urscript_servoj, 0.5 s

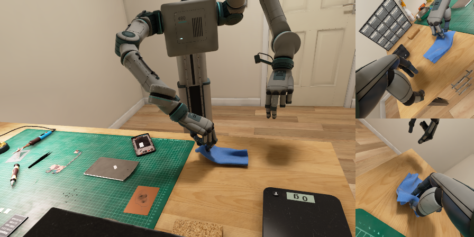R joints 82 18 68 48 -24 -49 -55, 658 -26 45, 2 7 -100, 32 95 7, 3, tips 13 40 121, 21 59 122, 3 57 122, -8 30 73, -16 31 63. L joints 130 2 -8 94 -107 29 65, 612 211 120, -1 1 -100, -87 49 1, 44, tips 15 -18 122, 24 -77 123, 7 -77 123, -9 -31 78, -18 -33 70. Torso joints 801. Camera 1307 -82 479, -90 -3 -44, 3 99 -13
servoj([1.4345, 0.3127, 1.1881, 0.8377, -0.4260, -0.8586, -0.9528]) # right
rq_move(247) # right
set_thumb([0.013, 0.040, 0.121]) # right
set_index([0.021, 0.059, 0.122]) # right
set_middle([0.003, 0.057, 0.122]) # right
set_ring([-0.008, 0.030, 0.073]) # right
set_little([-0.016, 0.031, 0.063]) # right
servoj([2.2694, 0.0436, -0.1411, 1.6372, -1.8705, 0.4984, 1.1379]) # left
rq_move(134) # left
set_thumb([0.015, -0.018, 0.122]) # left
set_index([0.024, -0.077, 0.123]) # left
set_middle([0.007, -0.077, 0.123]) # left
set_ring([-0.009, -0.031, 0.078]) # left
set_little([-0.018, -0.033, 0.070]) # left
set_torso([0.801])

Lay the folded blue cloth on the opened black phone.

servoj([1.4505, 0.3194, 1.1820, 0.8536, -0.4254, -0.8619, -0.9382]) # right
rq_move(255) # right
set_thumb([0.021, 0.076, 0.098]) # right
set_index([0.020, 0.040, 0.115]) # right
set_middle([0.005, 0.040, 0.112]) # right
set_ring([-0.008, 0.028, 0.065]) # right
set_little([-0.017, 0.031, 0.058]) # right
servoj([2.2693, 0.0441, -0.1406, 1.6377, -1.8693, 0.4974, 1.1365]) # left
rq_move(133) # left
set_ring([-0.009, -0.031, 0.077]) # left
set_little([-0.018, -0.032, 0.070]) # left
